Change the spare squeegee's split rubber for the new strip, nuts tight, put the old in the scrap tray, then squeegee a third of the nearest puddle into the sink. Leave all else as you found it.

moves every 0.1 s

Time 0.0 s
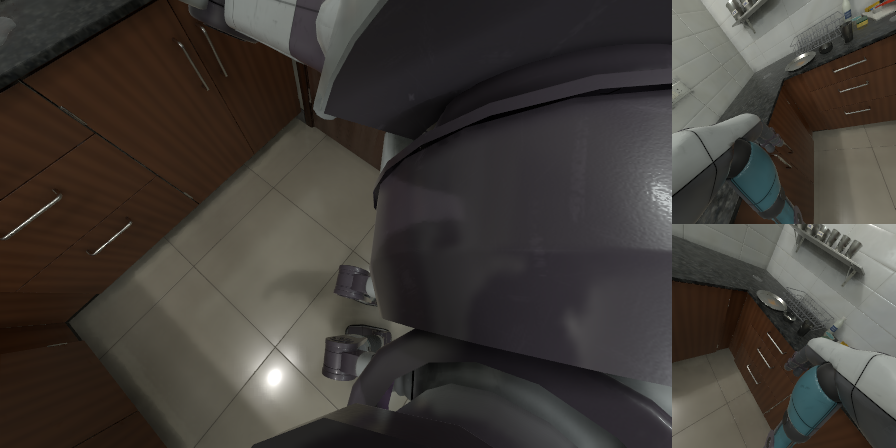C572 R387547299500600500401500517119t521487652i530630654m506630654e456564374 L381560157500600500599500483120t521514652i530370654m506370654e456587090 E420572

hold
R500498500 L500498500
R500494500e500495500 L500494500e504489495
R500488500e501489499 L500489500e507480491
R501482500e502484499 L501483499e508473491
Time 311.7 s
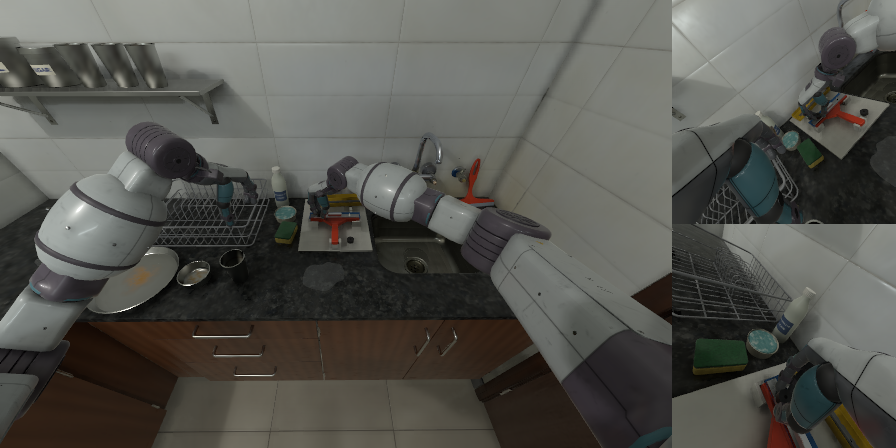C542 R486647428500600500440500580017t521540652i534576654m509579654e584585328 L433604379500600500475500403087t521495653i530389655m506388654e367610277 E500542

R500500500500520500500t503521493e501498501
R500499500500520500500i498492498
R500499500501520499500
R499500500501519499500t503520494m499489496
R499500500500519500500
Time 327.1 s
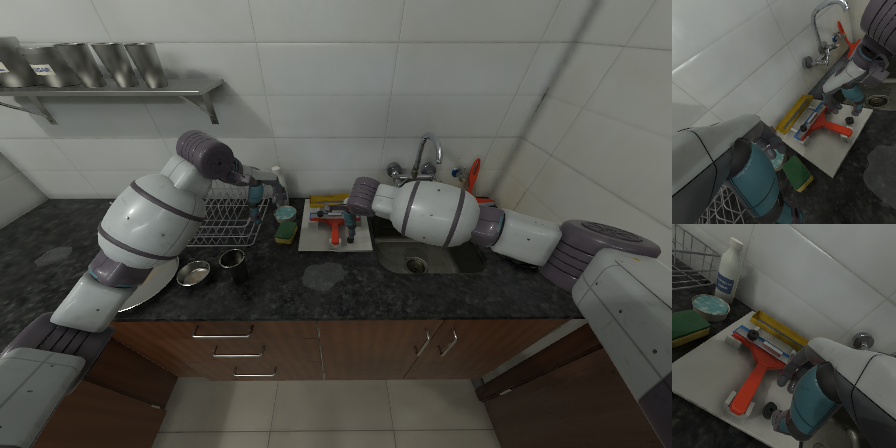C542 R516646401500600500499500600037t521529653i534587654m509587655e616583315 L449611388500600500460500408087t521495653i530389655m506388654e377614287 E500542

R502518498
hold
hold
hold
L501500499
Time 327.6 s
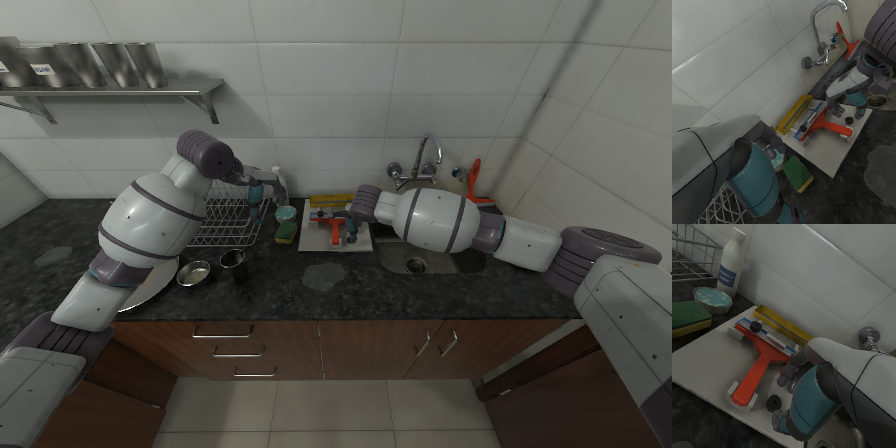C542 R517650401500600500498500600037t521529653i534587654m509587655e617585314 L450611388500600500460500409087t521495653i530389655m506388654e378614287 E500542

hold
R499502500
R498505500
R496509499
R496513499
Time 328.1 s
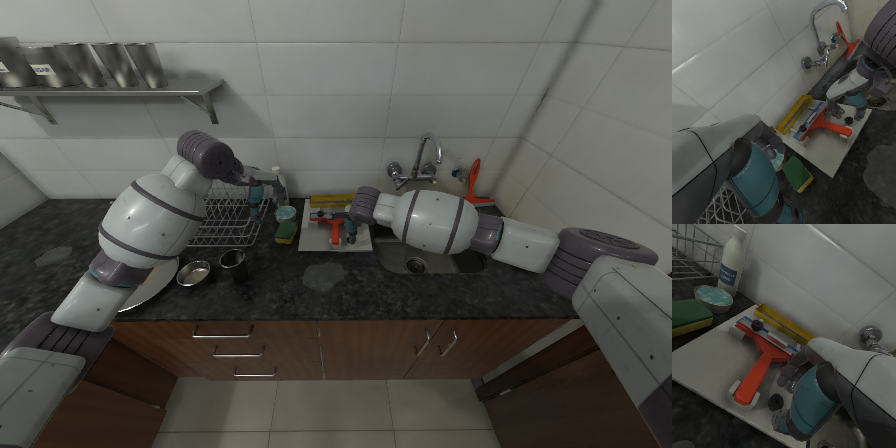C542 R516652400500600500498500600037t521529653i534587654m509587655e616586314 L450612388500600500460500409087t521495653i530389655m506388654e378614287 E500542

R497513499501500500500
R498509499
R498505499
R499504499
hold
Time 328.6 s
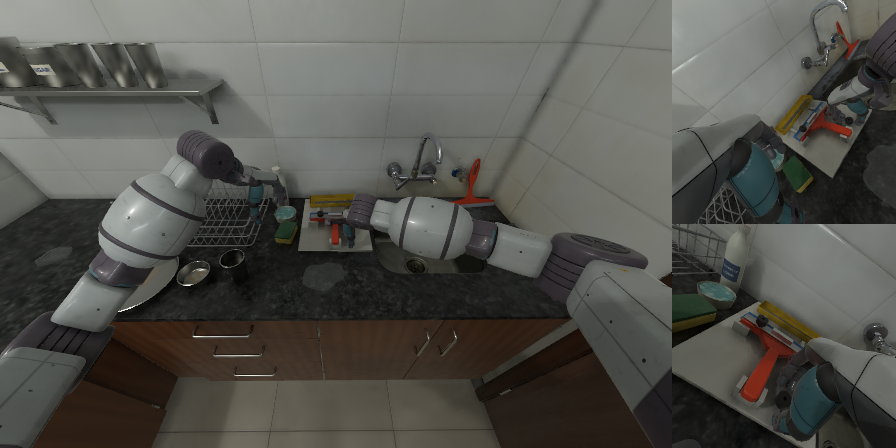C542 R515656400500600500498500600037t521529653i534587654m509587655e615588314 L450611388500600500460500409087t521495653i530389655m506388654e378614287 E500542

hold
Rt501501500i500499500m500498500
Rt501505500i500496500m500495500
Rt500508501i500492501m500491500
Rt500509501i500491501m500495500
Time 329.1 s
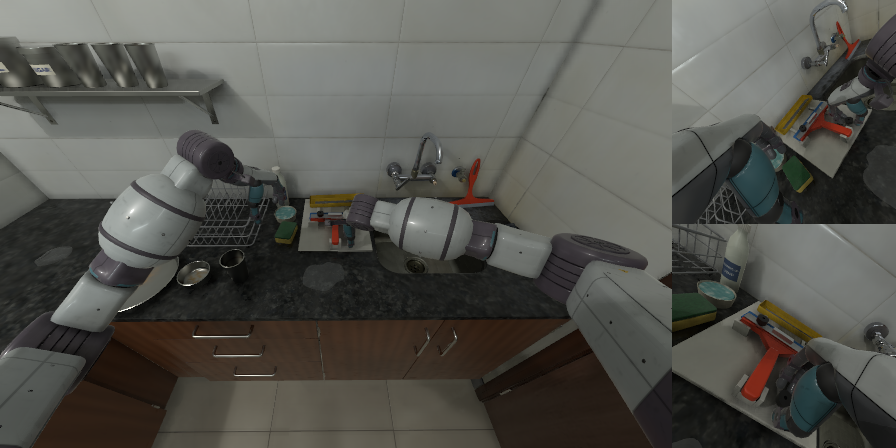C542 R515657400500600500498500600026t521535653i534582655m509581655e615589314 L450612388500600500460500409087t521495653i530389655m506388654e378614287 E500542

Rt500503500i500495500m500495500
Rt500504500i500496499m500497500
Rt500503499i500497499m500497499
Rt501508498i499496499m500496498
hold
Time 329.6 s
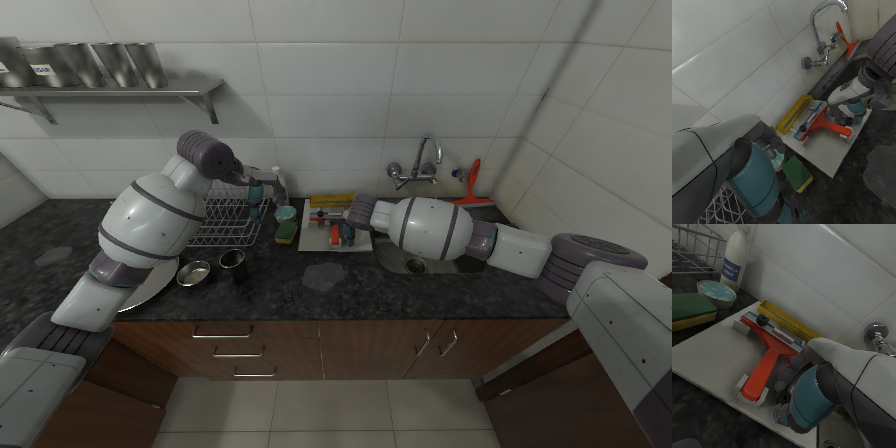C542 R515657400500600500498500600019t522538653i534576654m509578654e615589314 L450612388500600500460500409087t521495653i530389655m506388654e378614287 E500542

Rt500508498i499496499
Rt500508498
R500498500
R500496500
R499489500
